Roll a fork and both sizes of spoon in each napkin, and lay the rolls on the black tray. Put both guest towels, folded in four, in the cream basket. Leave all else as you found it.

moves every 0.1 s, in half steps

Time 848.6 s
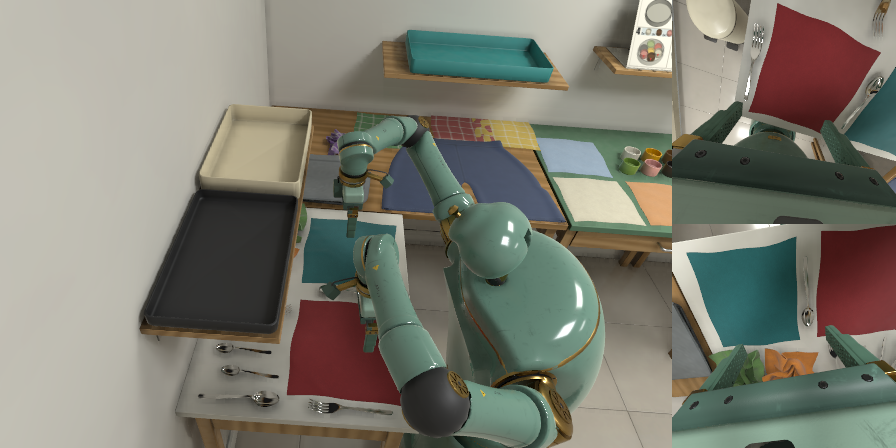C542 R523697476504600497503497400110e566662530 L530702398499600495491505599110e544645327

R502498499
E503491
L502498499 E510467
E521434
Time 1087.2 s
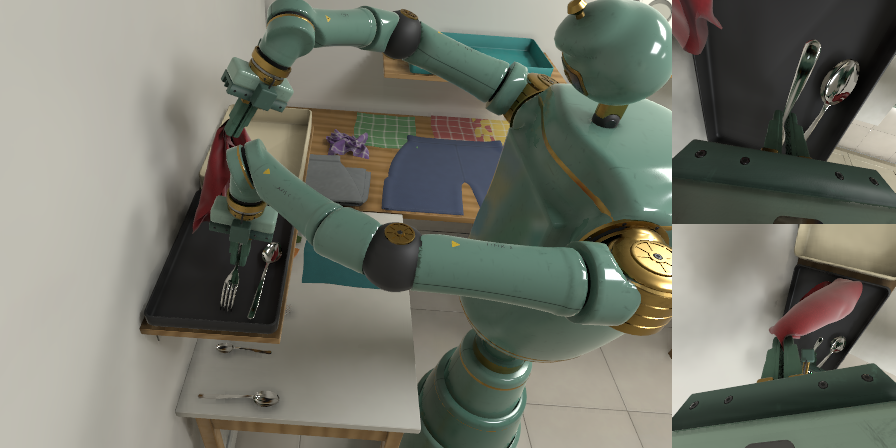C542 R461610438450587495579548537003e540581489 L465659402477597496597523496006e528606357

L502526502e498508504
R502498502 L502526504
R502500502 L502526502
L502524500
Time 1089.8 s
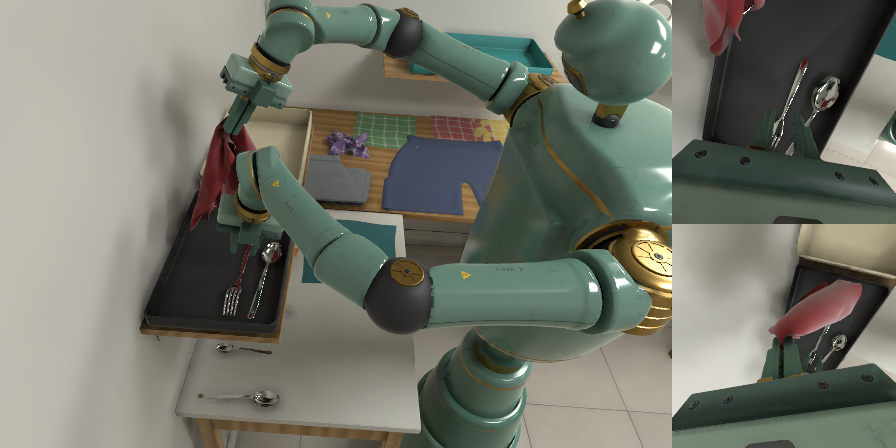C542 R460608437450587495579548537003e540580488 L468652403469593521595528513024e528604340

R502488494 L515474511533486510500
R502486496 L515474511533488510500
R502488496 L513474511533488508500
R502488494 L513474511533488508500
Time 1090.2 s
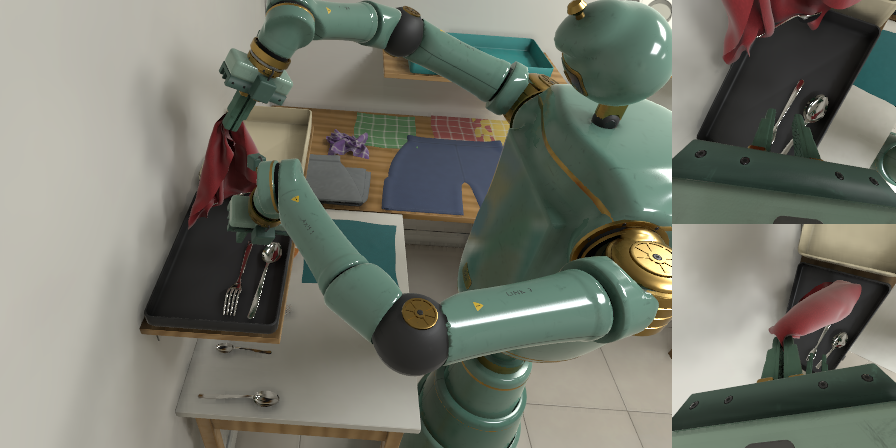C542 R460606436450587495579548537003e540579487 L471647406460583538591530529024e530606328

R502488492 L511480513533488508500
R502488492 L509486516535488508500
R500490492 L507490522534488506500
R499490490 L506494528532488504500
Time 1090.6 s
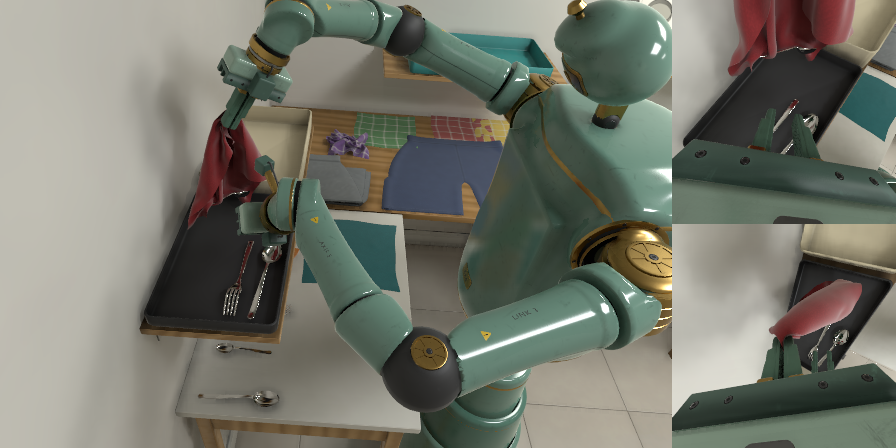C542 R460604434450587495579548537003e540578484 L473644409452570553586526544024e533612320

R499490488 L504498532532488504500
R501490486 L504498534534486504500
R501488488 L504496532534486504500
R501488488 L504496532534488506500
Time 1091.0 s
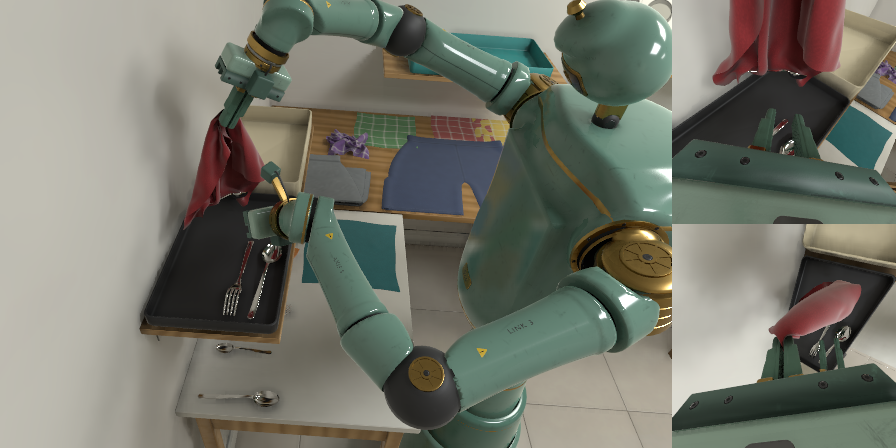C542 R460601431450587495579548537003e540577481 L473644416444554563580516558024e535620319

R501488488 L504496532532488506500
R501490490 L506498530532488504500
R502492492 L505498522526490503500
R502494494 L503498516518494503500
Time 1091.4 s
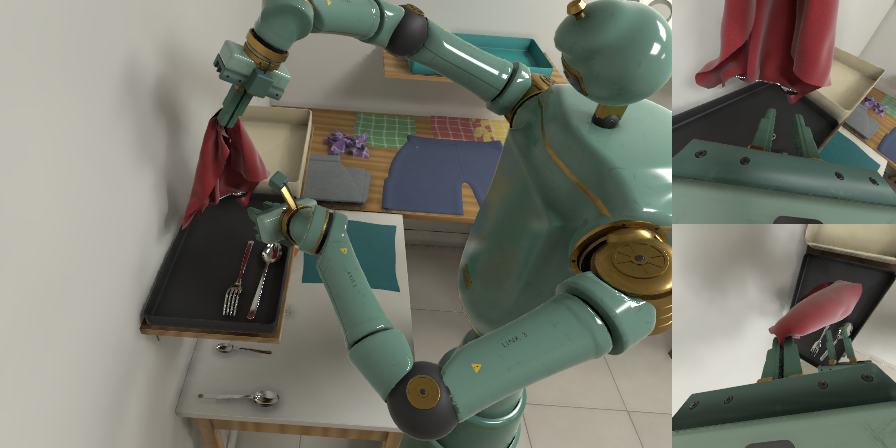C542 R460600429450587495579548537003e540576479 L474644422438539568575505566024e537631320

hold
hold
hold
hold
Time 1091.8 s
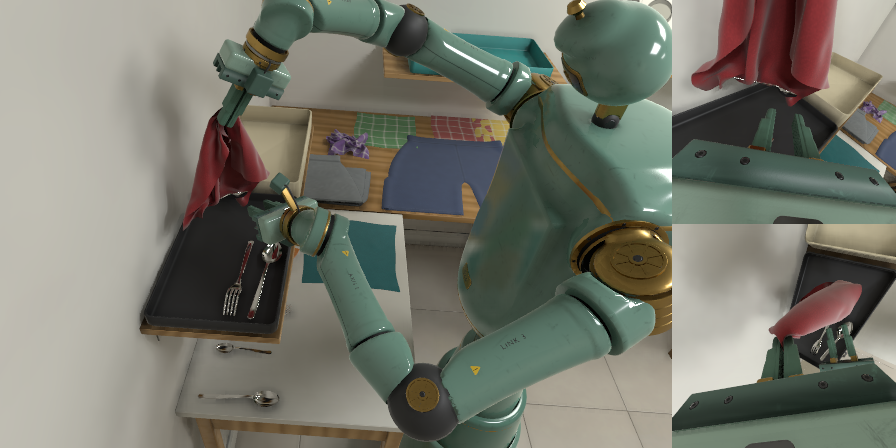C542 R460600429450587495579548537003e540575478 L474644423437537568575504566024e538633321

hold
hold
hold
hold
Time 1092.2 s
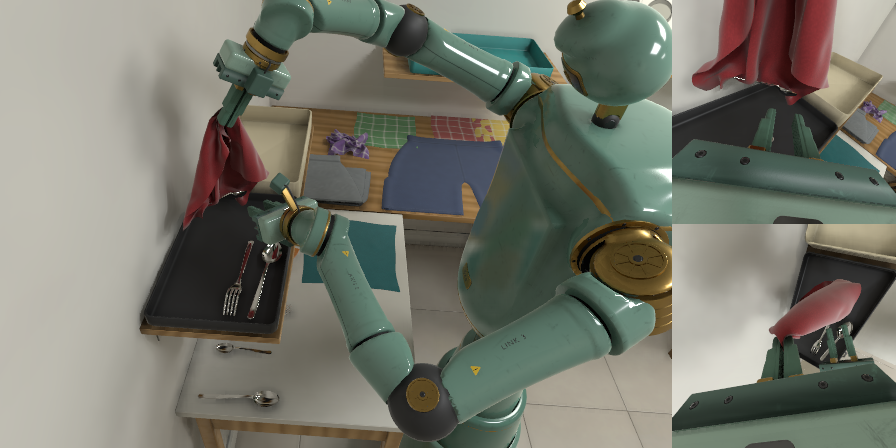C542 R460600429450587495579548537003e540575478 L474644422437537568575504566024e538633321

L502498500
hold
hold
hold
hold
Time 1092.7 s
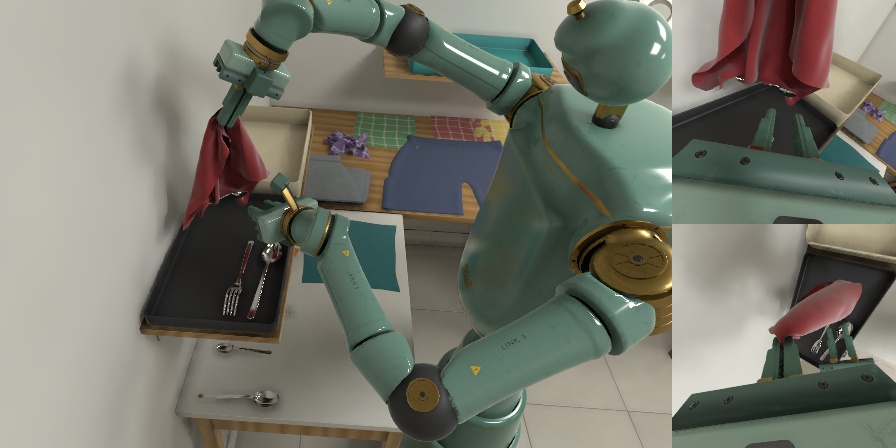C542 R460600429450587495579548537003e540575478 L474644422437537568575504566024e538633321

L502500502496500504505
L502500504490502509500
L502500504483504513496
L502498504475506519500
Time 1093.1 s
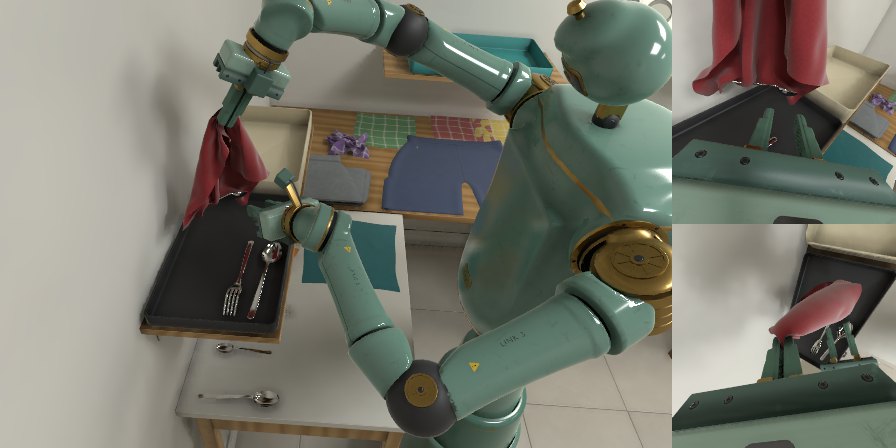C542 R460600429450587495579548537003e540575478 L474644423435538566575516564029e537632321

L504498506471508522500
L502496508473508522507
L502498508473508522500e489474511
L504496506473506522500
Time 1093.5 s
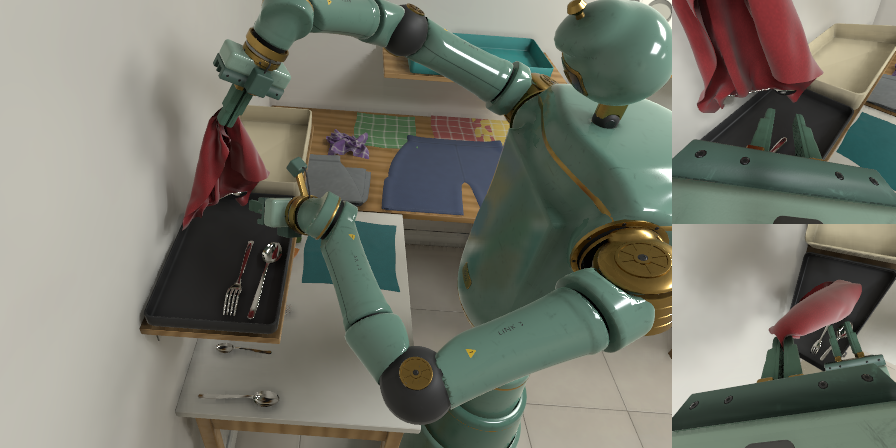C542 R460600429450587495579548537003e540575478 L474644424433541562574541554026e535627323

L504496504471506522500
L506498504471508522500
L504496502471508522500
L502496502473508522500
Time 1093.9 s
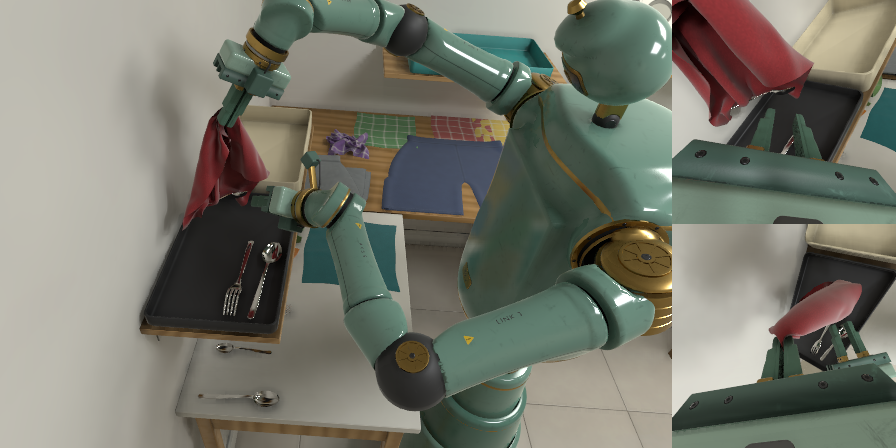C542 R460600429450587495579548537003e540575478 L475643425429542557568562539026e533623325

L502496504473508522500
L502496504473506522500
L502496506473506522500
L500498508473508522500
